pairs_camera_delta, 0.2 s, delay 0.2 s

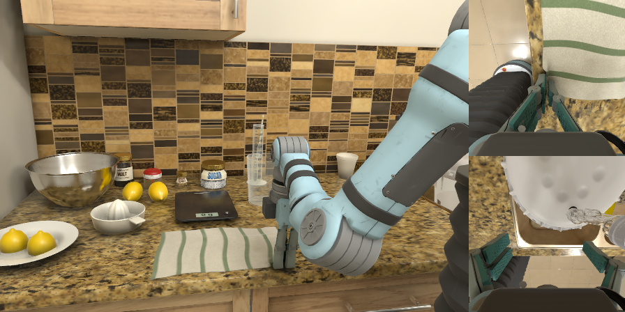R 789 -30 969, -2 97 24, 99 -2 17, 120. L 103 216 736, -2 96 27, -14 -27 95, 2. Camera 401, 2 -97 -24

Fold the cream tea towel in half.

R: position x=-1 y=+0 z=+0 grip=+1 | L: position x=-27 y=-48 z=+41 rotation rx=+0.3 ry=+0.8 rz=+0.7 grip=-2
